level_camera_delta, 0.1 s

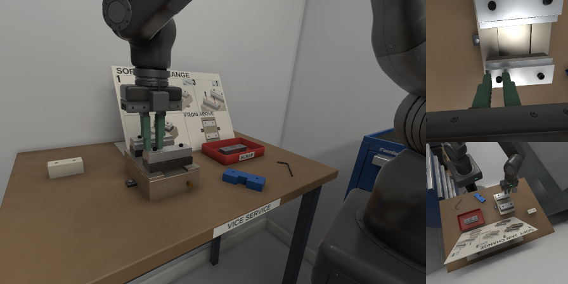R -118 152 429, 0 100 0, 80 0 60, 15. Camera 265, 2 31 95, 100 -7 0

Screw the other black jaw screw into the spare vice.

R510500491500500500499
